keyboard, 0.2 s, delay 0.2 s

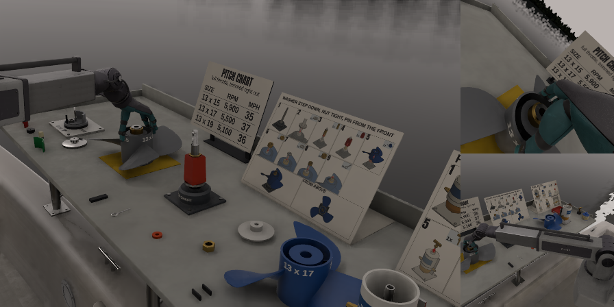R -286 550 1432, 0 100 2, 64 -2 77, 93, tips 17 -9 123, 21 104 119, 4 101 123, -14 95 120, -28 93 103. Base. Camera 1470, 1 39 92, 100 -4 0

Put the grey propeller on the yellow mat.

> thumb 0 -1 -1 index 0 1 -1 middle 0 1 0 ring 0 1 0 little 0 2 -1
